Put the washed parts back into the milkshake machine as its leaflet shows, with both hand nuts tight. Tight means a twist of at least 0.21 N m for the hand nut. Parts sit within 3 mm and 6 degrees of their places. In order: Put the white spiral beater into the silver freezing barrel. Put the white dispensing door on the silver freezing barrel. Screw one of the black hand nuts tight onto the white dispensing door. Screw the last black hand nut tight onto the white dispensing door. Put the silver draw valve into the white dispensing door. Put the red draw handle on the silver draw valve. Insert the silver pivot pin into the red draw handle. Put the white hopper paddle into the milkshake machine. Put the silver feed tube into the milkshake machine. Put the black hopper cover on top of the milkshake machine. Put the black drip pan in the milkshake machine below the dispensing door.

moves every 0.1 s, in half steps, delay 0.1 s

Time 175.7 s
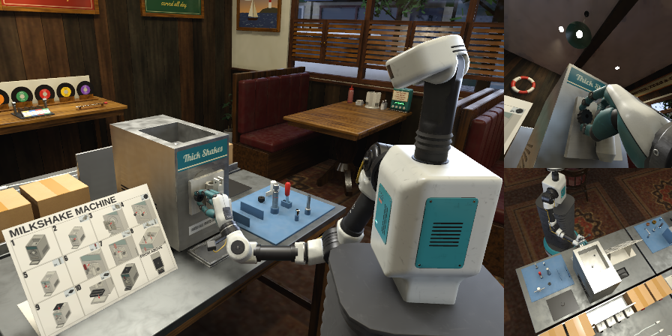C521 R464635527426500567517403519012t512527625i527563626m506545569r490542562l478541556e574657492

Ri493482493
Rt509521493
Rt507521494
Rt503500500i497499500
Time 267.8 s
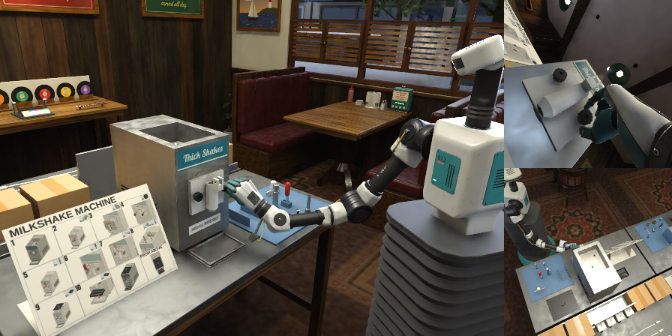C521 R483635548426500567467413463018t504523625i524568626m507545570r490542562l478541556e603651550

Rt498511500i503490499
Rt508515499i495486497
Rt513517498i490483494
Rt516511499i491485495
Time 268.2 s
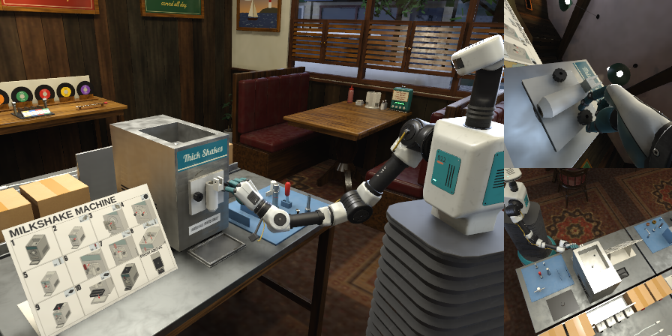C521 R483635548426500567467413463004t499533625i531560626m507545570r490542562l478541556e603651550

hold
Rt516511498i493485494
Rt515513496i492485493
Rt515515496i492484493
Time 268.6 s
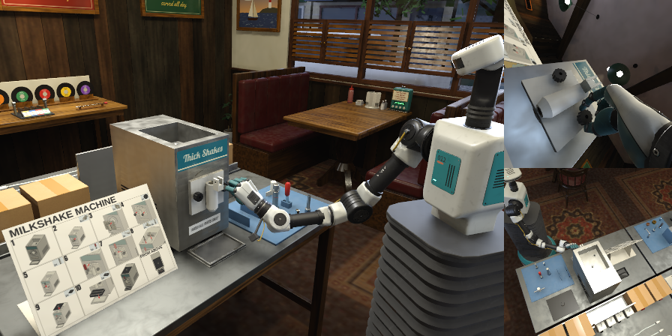C521 R483634548425500567467413463009t503529625i528562626m507545570r490542562l478541556e603651551

Rt514516495i492483493
Rt513518494i494482493
Ri495482493
Rt509520493
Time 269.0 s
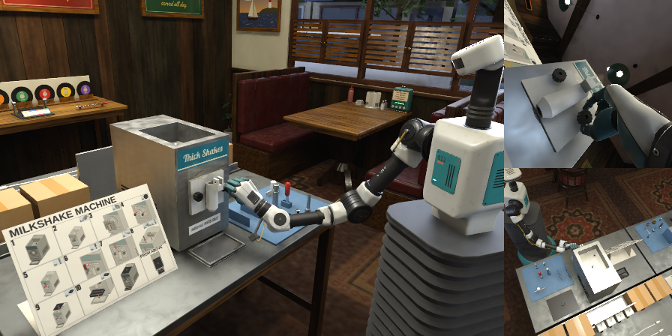C521 R482634548426500567467413463014t512526625i519566626m507545570r490542562l478541556e603651551

Rt501500499i497500499
Rt499497499i499502499
Rt498496500i500503500
Rt495497500i504501500
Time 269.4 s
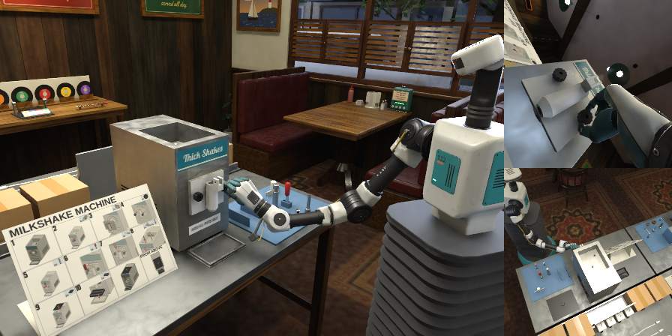C521 R482635548426500567467413463018t514524624i514569625m507545570r490542562l478541556e603651551

Rt489500500i510498500
Rt485505500i515494500
Rt486509500i514492500
Rt494510500i507491499
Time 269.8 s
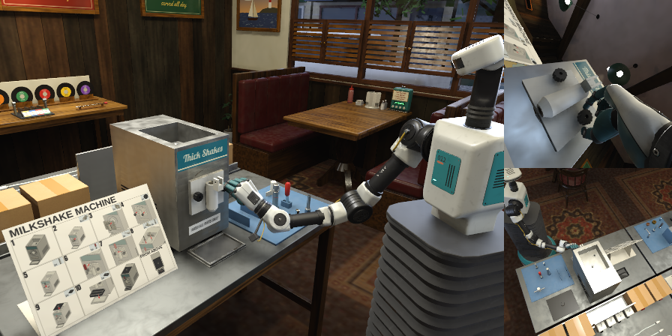C521 R483635548426500567467413463016t501524625i528566626m507545570r490542562l478541556e603651550

Rt504513500i497488498
Rt513516498i491484495
Rt514516498i490483494
Rt516510499i492486495
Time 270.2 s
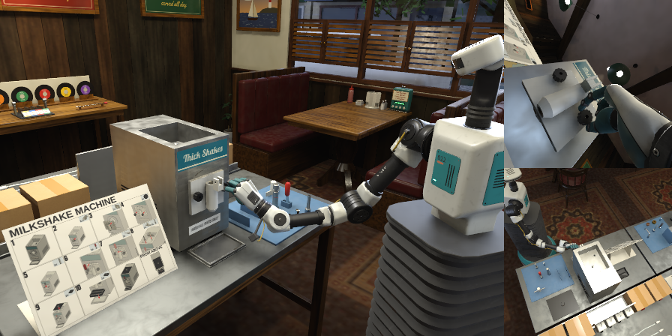C521 R483635548426500567467413463004t499533625i530560626m507545570r490542562l478541556e603651550

Rt516510499
Rt516512498i492485494
Rt515514496i492485493
Rt515515495i492484493
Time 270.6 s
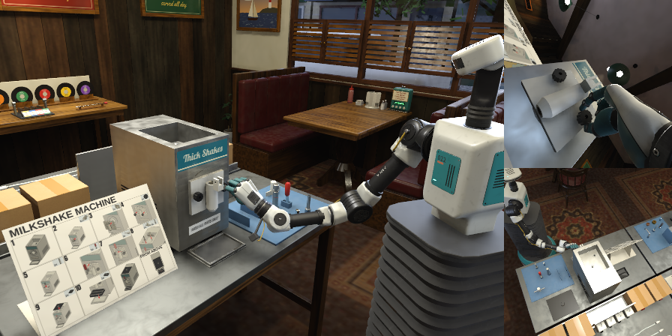C521 R483634548425500567467413463009t503529625i527562626m507545570r490542562l478541556e603651551

Rt515517494i493483493
Ri494482493
Rt512519494
Ri499481494
